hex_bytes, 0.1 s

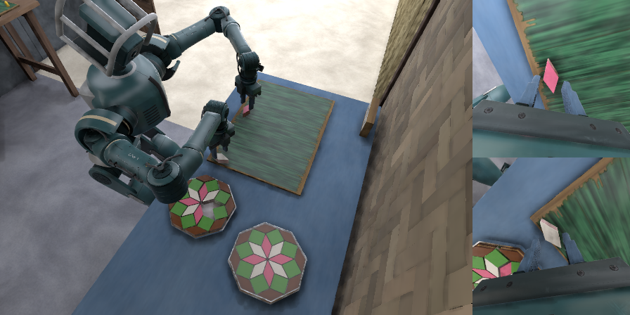R -63 838 653, 0 100 -1, 74 1 67, 41. L 45 839 913, 0 100 0, 63 0 -77, 41. Base. Camera 902, 0 80 60, 100 0 0

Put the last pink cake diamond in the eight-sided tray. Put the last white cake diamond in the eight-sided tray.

800800800800800800A12800800800800800800A108007FD7FC
